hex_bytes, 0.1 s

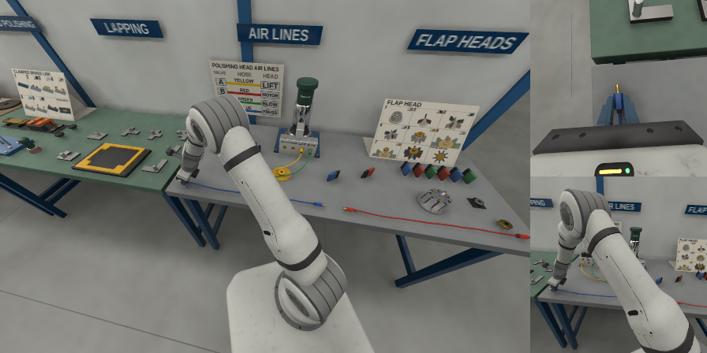R -381 636 547, -47 88 9, 19 0 98, 16. Base. Head -15 48. Camera 665, 0 74 67, 100 0 0

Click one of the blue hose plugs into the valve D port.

87581D7207BA7FC89AFEF800800800800800
